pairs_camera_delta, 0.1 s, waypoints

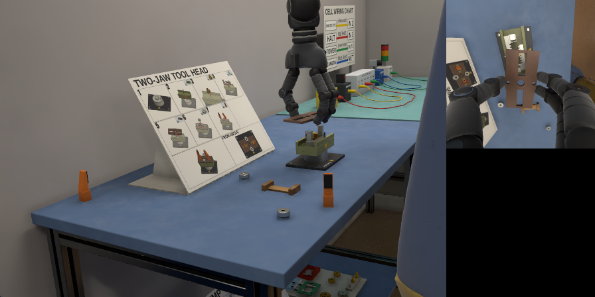R 212 -86 1229, 8 97 24, 69 12 -71, 57, tips 0 -40 176, 15 40 178, -15 40 178. Camera 1233, -7 -97 -25

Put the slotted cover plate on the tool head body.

position x=+21 y=+3 z=+42 rotation rx=-1.0 ry=-11.2 rz=-3.2 grip=-15 thumb thumb_x=+0 thumb_y=+10 thumb_z=-2 index index_x=+0 index_y=-8 index_z=-1 middle middle_x=+0 middle_y=-8 middle_z=-1
